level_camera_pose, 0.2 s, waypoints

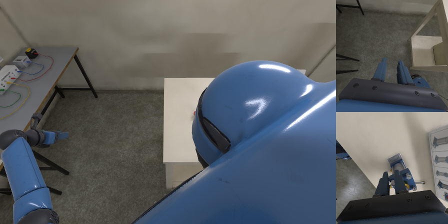R 483 707 506, 0 100 0, 29 0 96, 18. L -521 669 380, 9 82 56, 99 0 -16, 30. Base. Head -48 52. Camera 876, 0 79 61, 100 0 0
R621677376500600500529500596018 L370667345509582556599500484030 B500500500 E500500

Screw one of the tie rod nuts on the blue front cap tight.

R620677373500600500479500598018
